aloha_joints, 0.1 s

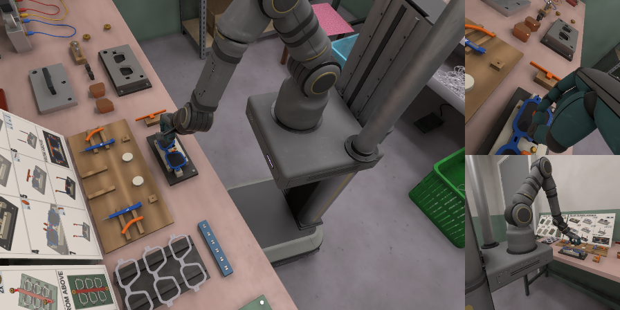R joints -2 28 5 130 97 -39 -10, 432 -60 870, 26 3 -96, 12 -99 0, 0, tips 15 31 91, 16 45 92, 6 37 53. Torso joints 587. Base. Camera 461 498 1580, -23 -52 -82, -95 29 9
[-0.036, 0.491, 0.088, 2.270, 1.692, -0.688, -0.183, 0.00, 0.015, 0.031, 0.091, 0.016, 0.045, 0.092, 0.006, 0.037, 0.053, 0.587, 0.000, 0.000, 0.000]

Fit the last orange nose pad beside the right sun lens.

[-0.070, 0.553, 0.084, 2.292, 1.621, -0.692, -0.055, 0.00, 0.015, 0.036, 0.088, 0.017, 0.041, 0.089, 0.006, 0.037, 0.054, 0.587, 0.000, 0.000, 0.000]
